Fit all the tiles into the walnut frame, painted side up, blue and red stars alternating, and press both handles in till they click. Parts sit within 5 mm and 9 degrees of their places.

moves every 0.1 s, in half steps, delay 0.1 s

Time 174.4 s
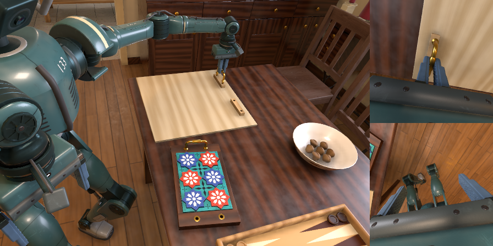C543 R454605305500600500447500415110e409574250 L555657509500600500405500469010e483600490

L488474422499484502500
L485484396499478502500
L483494377500472500500
L482498365498468499500
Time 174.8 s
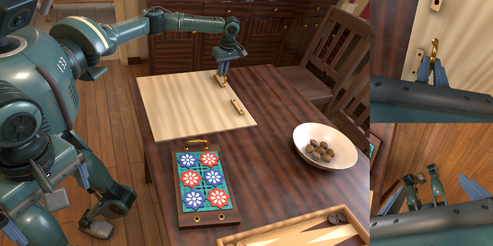C543 R454605305500600500447500415110e409574250 L552652491500600501410500456010e478598493

L482500363497468500500
L480500361499468502500
L481500360499468502500e533506478
L483500361497468500500e538506471
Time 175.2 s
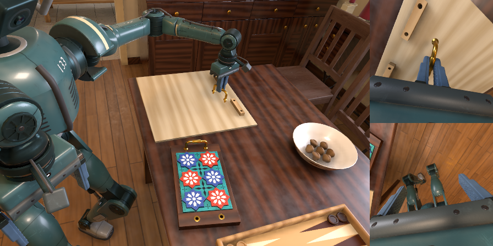C543 R454605305500600500447500415110e409574250 L548652461500600501423500436010e479599493

L483500361497468500500e544512464
L480500361499468502500e553514453
L482496363500470500500
L483482364500470500500
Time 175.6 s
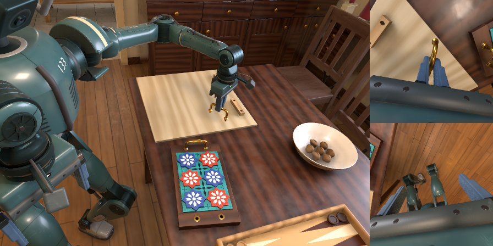C543 R454605304500600500447500415110e409574250 L544652432500600501440500420010e488601485

L482466363499468502500
L480464361497468500500
L480480364500468500500
L483506364500468500500
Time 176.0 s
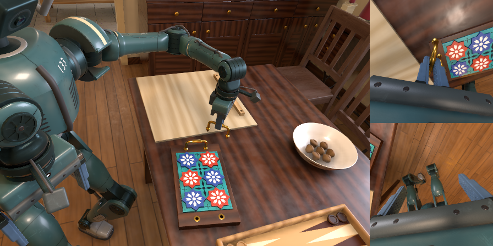C543 R454605304500600500447500415110e409574250 L540646402500600500460500408010e501603469

L482532363500468500500e539518393
L482538363498468499500e530514391
L482524363498468499500
L482510365498468499500
